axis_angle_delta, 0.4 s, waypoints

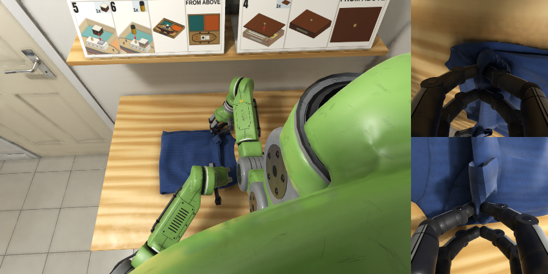R 440 -301 846, 5 34 -94, 41 85 33, 1, tips 18 -10 146, 18 7 145, -18 6 144, -18 -5 144. L 249 -208 851, 12 -43 -89, 44 83 -34, 1, tips 18 10 146, 18 -7 145, -18 -5 144, -18 6 144. Base. Camera 87 -34 1620, 40 -24 -89, -51 -86 0

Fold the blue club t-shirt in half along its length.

right position: -0.3 -0.7 -0.6; rotation: -0.98 0.13 -0.15 0.2; gripper: 0.0; thumb: 0.0 1.2 -0.5; index: 0.0 -1.6 -0.8; middle: 0.0 -1.4 -0.7; ring: 0.0 1.4 -0.7
left position: -0.3 -0.7 -0.6; rotation: -0.96 0.22 -0.20 0.1; gripper: 0.0; thumb: 0.0 -1.2 -0.6; index: 0.0 1.4 -0.7; middle: 0.0 1.3 -0.6; ring: 0.0 -1.4 -0.6
base: 0.0 0.0 0.0
